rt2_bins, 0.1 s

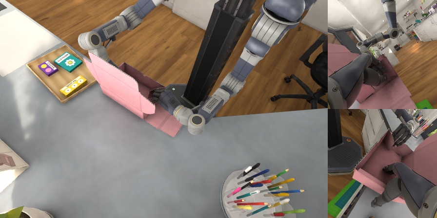R 449 -216 773, -2 -10 -100, -14 99 -9, 96, tips 15 -11 123, 21 106 124, 4 107 125, -13 107 121, -28 104 102. L 374 -10 785, -5 -68 -73, 6 73 -68, 4, tips 15 -38 124, 21 -57 125, 4 -57 126, -13 -57 122, -28 -59 109. Base. Camera 808 282 1554, -45 -26 -86, -65 75 11

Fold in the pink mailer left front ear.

0 128 128 128 128 128 128 0 128 128 128 128 128 128 128 128 128 128 128 128 128 128 128 125 140 130 130 128 139 243 128 128 128 128 129 128 128 128 128 128 128 128 128 128 128 128 128 128
